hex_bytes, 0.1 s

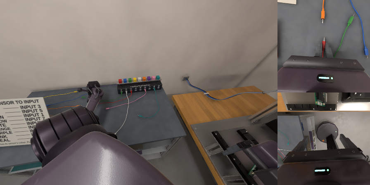R 300 346 14, 0 100 0, 24 0 -97, 110. L -409 628 494, -41 91 -4, -9 0 100, 11. Base. Head 42 45. Camera 1464, 0 71 70, 100 0 0

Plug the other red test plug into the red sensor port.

8008008008008008000008127FE7DD7EB81F7F6FFF800800800800800
